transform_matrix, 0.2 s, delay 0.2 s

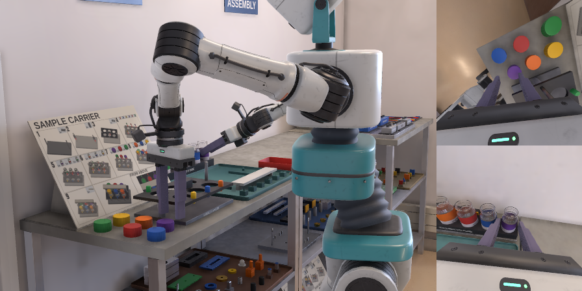R 537 -564 68, 84 -22 -50, -26 -97 0, 50. L 416 152 50, 0 0 -100, 86 -52 0, 53. Base. Camera -61 1422 446, 27 -95 -17, -96 -27 -2
right matrix: 0.480 -0.257 0.839 0.537 -0.126 -0.966 -0.225 -0.564 0.868 0.002 -0.496 0.068; gripper: 0.050
left matrix: 0.516 0.856 0.003 0.416 0.856 -0.516 0.003 0.152 0.004 0.001 -1.000 0.050; gripper: 0.053
base: 0.000 0.000 0.000

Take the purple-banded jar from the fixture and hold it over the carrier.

right matrix: 0.481 -0.258 0.838 0.557 -0.126 -0.966 -0.225 -0.569 0.868 0.003 -0.497 0.055
left matrix: 0.710 0.704 0.002 0.432 0.704 -0.710 0.001 0.150 0.002 0.000 -1.000 0.050
